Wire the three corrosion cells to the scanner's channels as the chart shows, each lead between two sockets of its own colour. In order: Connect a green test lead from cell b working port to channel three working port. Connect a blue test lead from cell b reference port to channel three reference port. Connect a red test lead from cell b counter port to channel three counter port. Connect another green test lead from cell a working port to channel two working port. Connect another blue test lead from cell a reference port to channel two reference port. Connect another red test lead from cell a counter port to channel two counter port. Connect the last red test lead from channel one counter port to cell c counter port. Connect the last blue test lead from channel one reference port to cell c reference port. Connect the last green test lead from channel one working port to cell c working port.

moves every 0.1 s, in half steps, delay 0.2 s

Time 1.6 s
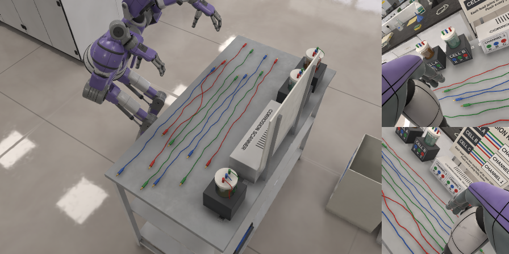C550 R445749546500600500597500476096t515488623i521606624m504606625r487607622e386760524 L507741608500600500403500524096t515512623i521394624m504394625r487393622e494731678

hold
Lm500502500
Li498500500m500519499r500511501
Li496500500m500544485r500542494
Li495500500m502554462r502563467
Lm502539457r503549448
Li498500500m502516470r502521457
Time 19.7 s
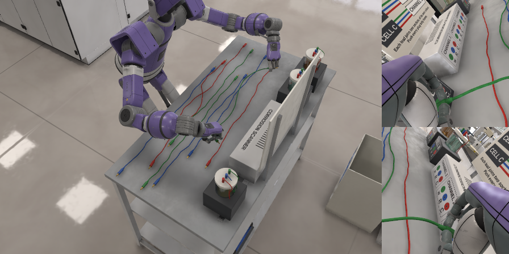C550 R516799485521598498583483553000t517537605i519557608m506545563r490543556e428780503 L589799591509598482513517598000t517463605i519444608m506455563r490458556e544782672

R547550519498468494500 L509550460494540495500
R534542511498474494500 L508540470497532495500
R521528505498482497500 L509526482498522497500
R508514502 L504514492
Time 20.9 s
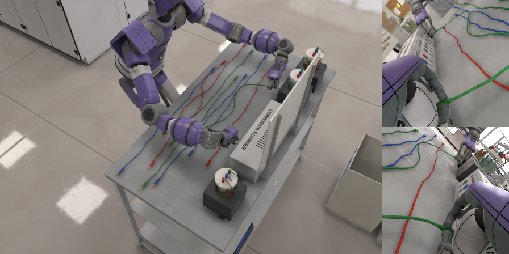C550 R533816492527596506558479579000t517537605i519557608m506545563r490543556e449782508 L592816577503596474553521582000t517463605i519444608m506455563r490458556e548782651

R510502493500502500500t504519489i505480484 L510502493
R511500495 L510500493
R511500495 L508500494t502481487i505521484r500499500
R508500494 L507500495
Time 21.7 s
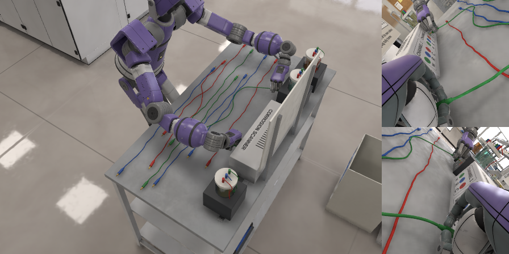C550 R537818490527596505560479577000t518537605i519556608m506545563r490543556e454780509 L595818575504597475550520584000t517463605i519444608m506455563r490457556e549780646

R503492493492504488500 L506492498492496488500
R503490493491504487500 L508490497491496487500
R504490492491504487500 L508488497491496487500
R504490492492504488500 L508490497491496487500
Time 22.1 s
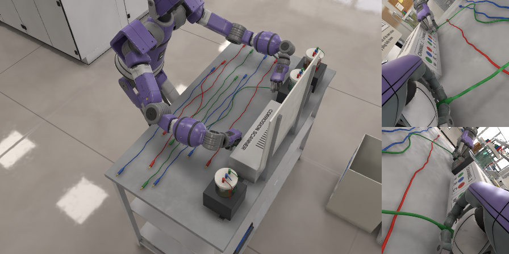C550 R538817490531595501560480577000t519537605i518557608m506545563r490543556e451782509 L596817574509596472550520584000t517463605i519444608m506455563r490457556e548782648

R504490492492504488500 L508490497492496488500
L504490499494498492500
L504490499
R499496496499502498500
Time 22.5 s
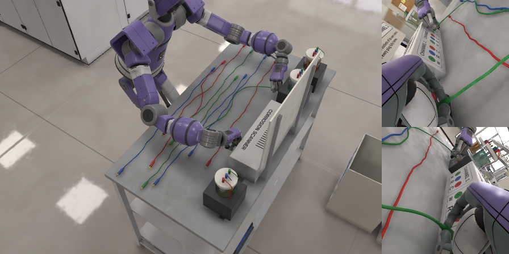C550 R539816489538592494560480577000t518536606i518557608m506545563r490543556e448784509 L597817574517593468550520584000t517464605i519444608m506455563r490457556e546785652

hold
hold
R502496496494500492500 L504496499494498492500
R502496496490502485500t502519489i505479482 L504496499490496485500
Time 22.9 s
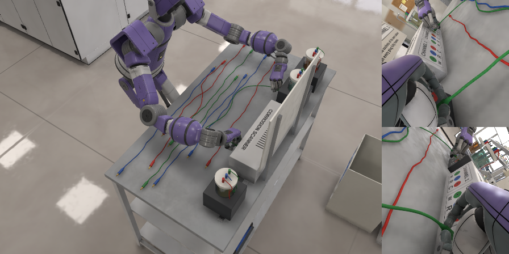C550 R539816488539592493561480577000t518536606i518557608m506545563r490543556e447785509 L597816574519592467550520584000t516464605i518444608m506455563r490457556e546785653

R501496494489502481500 L506496498488494482500
R501496494489502481500 L505496497488492482500
R504494495486504480500 L508494497485492479500
R504496495484506477500 L508494497484494477500
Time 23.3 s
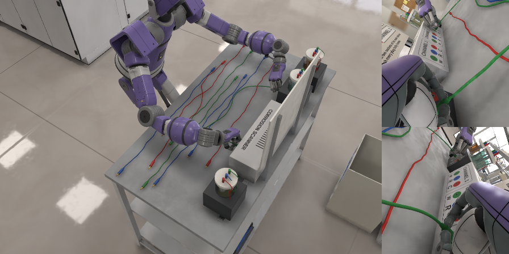C550 R539816488546588488559479578000t518536606i519557608m506545563r490543556e444787510 L597816574526589463550521584000t516464605i519444608m506455563r490457556e544788656

R504496495484506477500 L508494497485494474500t502480488i505522483
R503496493486506480500 L508494497487494477500
R506496491493504490500 L511496495492496488500
R511498488500500500500 L514496493498500501500
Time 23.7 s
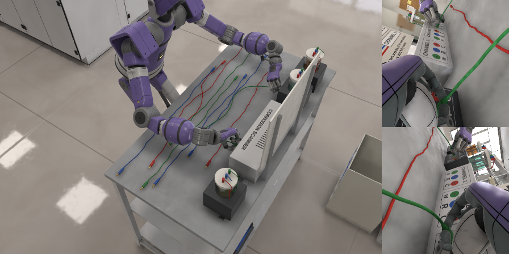C550 R539816488558579479558479579000t518536606i519557608m506545563r490543556e438792513 L598816573541580456550521584000t516464605i519444608m506455563r490457556e539793661

R514498485502500503500 L518496490
R514498485 L516498489501500502500
R513498487 L515496490
R514498485 L518494490
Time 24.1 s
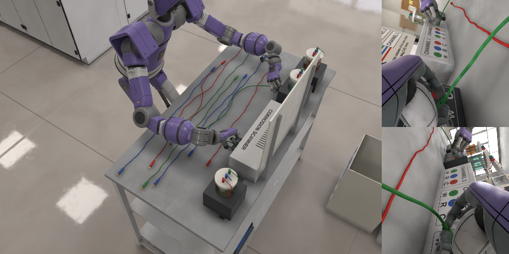C550 R540816487559577477558479579000t519536606i519557607m506545563r490543556e438792513 L599816573543578454550522584000t516464605i519444608m506455563r490457556e538793660

R516498484500502500500 L519496489
R516498484t502521487i504480486 L521494488t504480488i504519486
R516498484 L519494489
hold
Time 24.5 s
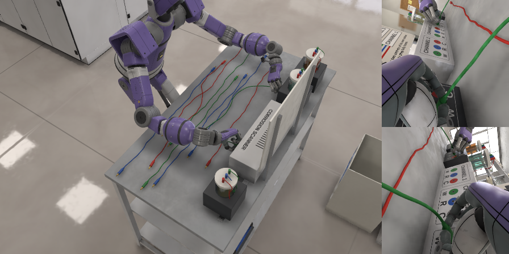C550 R541816487559578477558479579000t519536605i519557607m506545563r490543556e440792513 L600816572543578455550521584000t516464604i519445607m506455563r490457556e539793659

L518494490
hold
R514496488t500515493i503484490 L516494491t502485493i503515491
R505496494t500505498i501494497 L509494496t501495498i501506497
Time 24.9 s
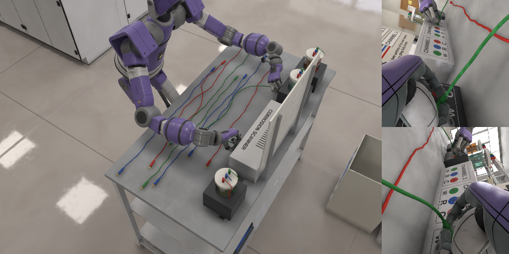C550 R541816486558578477558479579000t520537604i519557608m506545563r490543556e440792513 L600816572543578455550521584000t517463604i519445607m506455563r490457556e539793659

R499494498t500499500i500500501 L501492502t500501500i501500500
R496494501t500499500i500501500 L499492503t500501500i500499500
R494494502t500498501i500501500 L497492502t500502499i500499499
R492484506t500498500i500502499 L492480506t500502500i500499499
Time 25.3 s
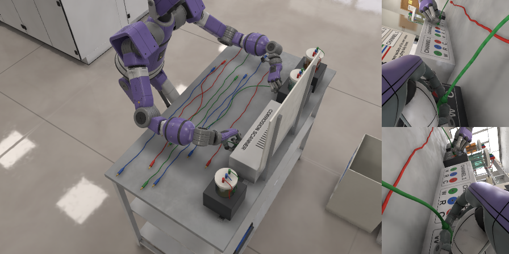C550 R541815486559578477558479579001t520535605i519558609m506545563r490543556e439792513 L600816572544578455550521584001t517465604i520443608m506455563r490457556e539793660

R488472508t499495500i499505499m500499502r500499502 L485468510501498502500t499505500i499495499m500500502r500501501
R480460514507510503500t499494500i499506499m500499505r500499505 L477456516501492504500t500505501i499494500m500501506r500502505
R472454519511522505500t498497501i499504500m500498507r500499505 L468448524501484509500t500503502i499495501m500500506r500503506
R460454523513534508500m500499507r500499506 L460450547501470516500i499498501m500500506r500502506
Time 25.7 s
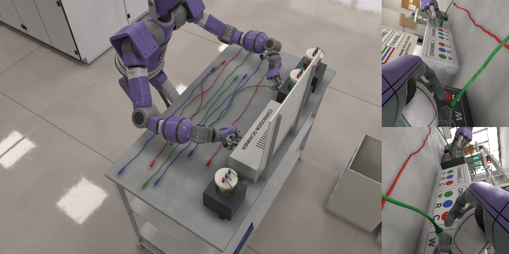C550 R539811488558578476559479578007t519531605i518562608m506545564r490542557e437792512 L597811574544578456548521585007t517469604i519439607m506456564r490457557e539793662

R449456528517544510500m500500505r500499505 L456456569502458520500m500500505r500501505
R439466525520546511500m500500503r500499504 L465472590501452523500m500501504
R431480516522546511500m500500502 L478486602503450525500e457492583
R425490508522548511500r500500501 L490496609503448525500r500500501e454492575
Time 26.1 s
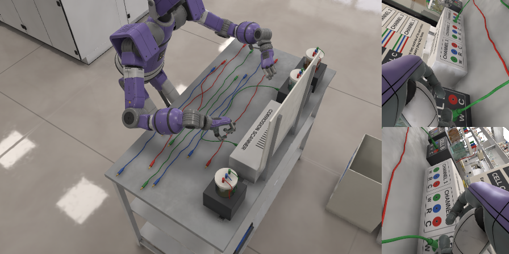C550 R529802493546584471579476556010t518529606i518565608m506543572r490541564e426792512 L589801586544584467523524594010t517471606i518436608m506456572r490460564e535792675

R425496503521548512500 L495500613504448527500m500500501e452490567
R425502501520546511500 L497504612504448527500e452490557
R424506496520546511500 L499506612504448524500e452494547
R422512493521548512500e460510523 L502512615505446525500
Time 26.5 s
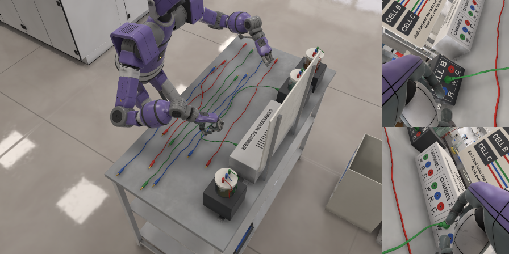C550 R512800494529591471595477522010t518529606i518565608m506543574r490540566e412792514 L586800610537592484483524596009t517471606i518436608m507457574r490460566e525790692

R427516489519548514500 L504516611505448525500
R431526484520548515500 L508524606504450524500
R435532477521546512500 L511532601504450524500
R445538473520544511500 L516536586503456522500
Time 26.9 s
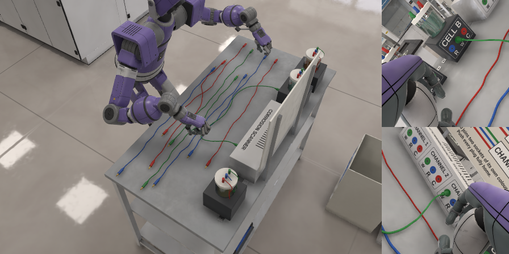C550 R496803493512597478598484485010t518529606i518565608m506543574r490540566e403794519 L586803634524597498444515582009t517471606i518436608m507457574r490460566e515789701

R454540471518542512500 L518540572504462519500
R470536474514534510500 L516538552503470515500
R481530479510524508500 L515532536502476511500
R490518490506512505500 L508518519502488506500
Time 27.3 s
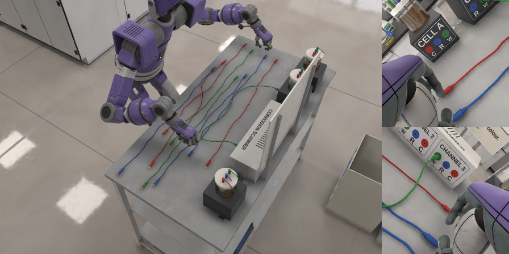C550 R484811488499599490589496454010t518529606i518565608m506543574r490540566e398795523 L589811652508600505421504561009t517471606i518436608m507457574r490460566e510790703

hold
L500500500
R500500500
R502504499 L501504497
R512518499 L505518489
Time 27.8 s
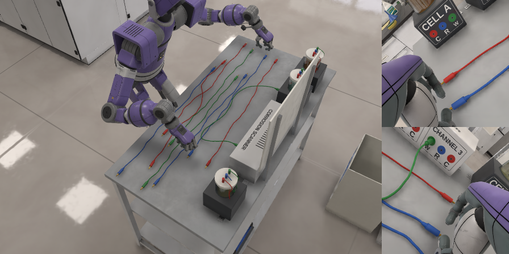C550 R482814486496600494585500447010t518529606i518565608m506543574r490540566e399796524 L590814655504600506417500555009t517471606i518436608m507457574r490460566e510790703

R522534500 L508536480
R526548502497500499500 L510550476
R522554500 L508554480
R513546501 L504544488500500500500
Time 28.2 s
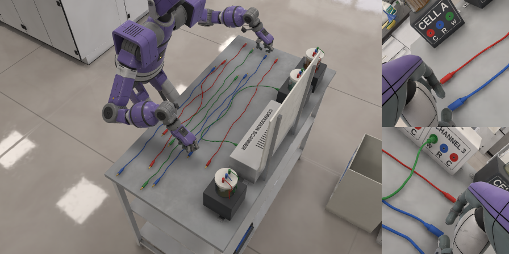C550 R484818486496600494585500447010t518529606i518565608m506543574r490540566e401798524 L591818653504600506417500555009t517471606i518436608m507457574r490460566e510792702

R506530501 L501530494
R501516502 L500516500
L500506500
Rt500500501i500500501
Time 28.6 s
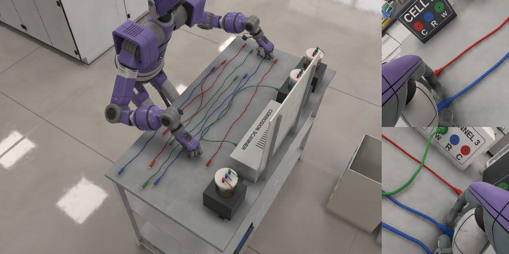C550 R487827486496600493585500447010t518529606i518565608m506543574r490540566e402800527 L592827650504600507417500555009t517471606i518436608m507457574r490460566e509794699

hold
Rt500502501i500498501 Lt500497500i500502501
Rt500505500i500496501 Lt500495500i500504501
Ri500496501
Ri500496501 Lt500497500i500505500
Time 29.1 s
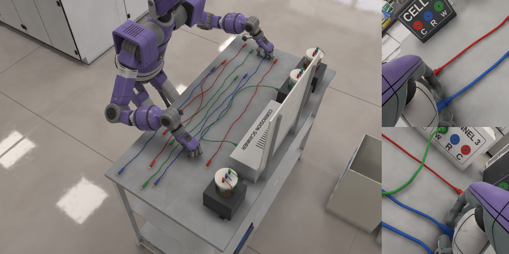C550 R488827486496600492585499447008t517530606i518564607m506543574r490540566e402801527 L592827650504600506417500555007t517469606i518437607m507457574r490460566e509795699

Ri500496501 Li500505500
Rt500502500i500496501 Lt500498500
Rt500502500i500496501 Lt501498498i501503499
R498506501t501506496i502493496m500500499r500500499 Lt501490493i502510494m500500498r500499498
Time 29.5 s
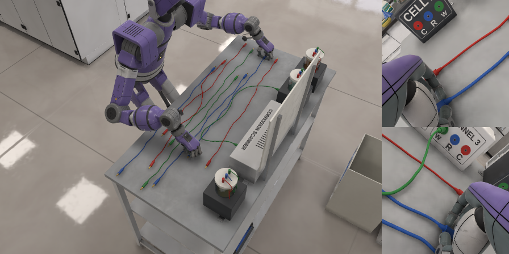C550 R488827486496600492585499447002t517534606i518559607m506543574r490540566e402801527 L592827650504600506417500555001t517466607i518442607m507457574r490460566e509795699

Rt502515491i503486491m500500497r500500497 Lt503482488i504517488m500500497r500500497
Rt503521486i504481486 Lt503481488i504517488m500500497r500500497
Rt503519488i504481488m500500497r500500497 Lt502481489i504519488m500500497r500500497
R498502501t503519489m500500497r500500497 L500500500t502481490m500500497r500500497
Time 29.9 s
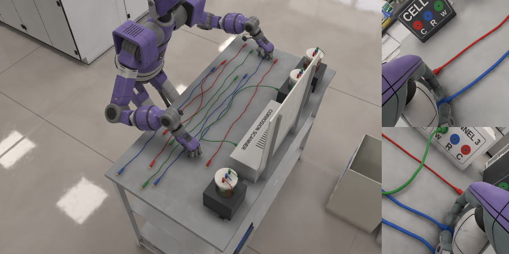C550 R488827486496600492585499447000t518536605i519557606m506543572r490540564e402801527 L592827650504600506417500555000t518463604i519443606m507457572r490460564e509795699

R498500501m500500497 L500498500m500500497r500500497
R500498500m500500497r500500497 L500496500m500500497r500499497
R501494502 L499492498
R501484504i504480486m500500497r500501497 L497480495i504520486m500500497r500499498
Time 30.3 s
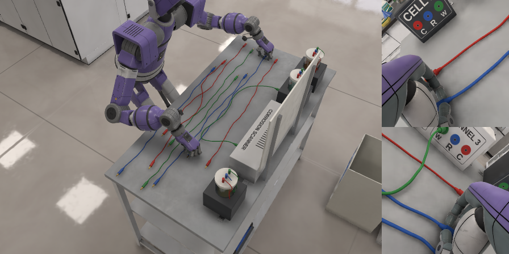C550 R488827486496600492585499447000t518537605i519557607m506543568r490540560e402801527 L592827650504600506417500555000t518463605i519443607m507457568r490460560e509795699

R503474508 L496470491
R507464510501490497500 L494460485499510498500m500499497r500499498
R511454509501480494500t502519488m500501498r500501499 L495450475496522498500
R515442507499468491500 L497438463492534496500e527480503
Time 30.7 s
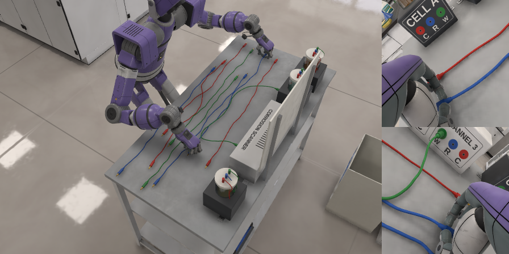C550 R488823487496600493585499447000t518537605i519557607m507543565r490541557e402800526 L591823648504600506417500556000t518463605i519443607m507457565r490458557e510794699

R517432503498462489500 L500430454489542495500e536478499
R519426499499458488500e507470464 L504426446489548495500e548470496
R523426494501456487500 L509426438489550495500
R524430489499456488500 L511432439489546495500
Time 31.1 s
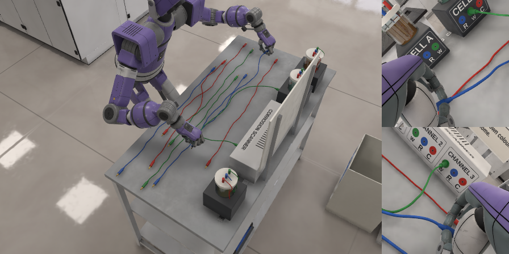C550 R492810488504600491595493469000t518537605i519557607m507544563r490542556e402795521 L591809640508600499435506575000t518463605i519443607m507456563r490458556e516789700

R521434485499460488500 L513442445489540495500
R519442485500466490500 L513450452489536495500
R517456486500472493500 L512462460491528497500
R510476490499484496500 L507478475494516499500
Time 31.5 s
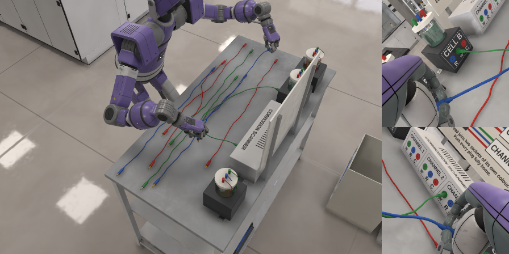C550 R497796486515599494599485500000t518537605i519557607m507544563r490542556e406788512 L594795627510599489463514592000t518463605i519443607m507456563r490458556e528782697

R502492496
R498498501502500499500
R498500501
hold
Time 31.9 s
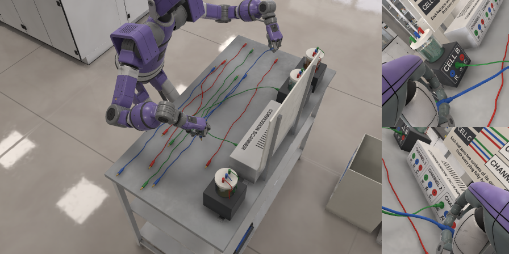C550 R499791485518598495598482510000t518537605i519557607m507544563r490542556e409785509 L595791623510598485472517595000t518463605i519443607m507456563r490458556e534780693

hold
hold
B501500500
Li504520485m500499499r500499500 B508500502
B516500503
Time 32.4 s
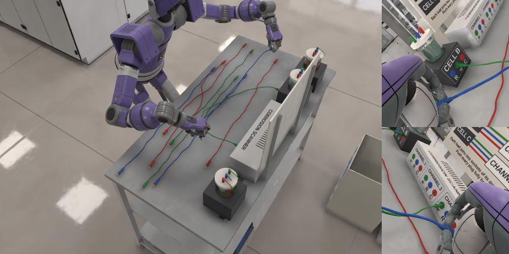C550 R498791485519598496598482509000t518537605i519557607m507544563r490542556e409785509 L595791623510598485472517594000t518463605i519443607m507456563r490458556e533780693

Rt503518489i504480485m500501499r500501499 B518500503
B511500502
hold
hold
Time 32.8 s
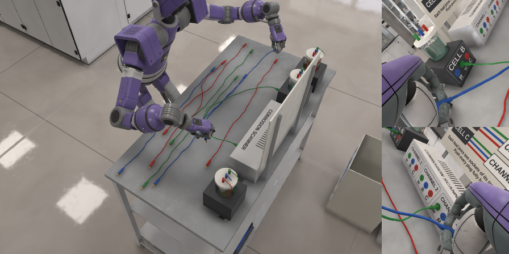C550 R505792481518598496598482510000t518537605i519557607m506545563r490543556e414785506 L600792620510598485471517594000t518463605i519443607m507455562r490457556e537780691

hold
Lt503482490i504520484
hold
hold
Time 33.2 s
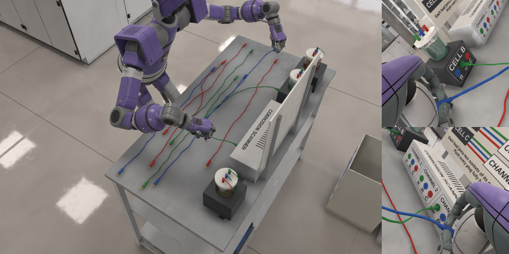C550 R504791482519598496598482510000t518537605i519557607m506545562r490543555e414785505 L599791621510598485471517594000t518463605i519443607m507455562r490457556e538780691

hold
R515516504499484496500 L494512477496516498500
R534532508499466491500 L491526451492532496500
R546544510499454488500 L489538430489544495500
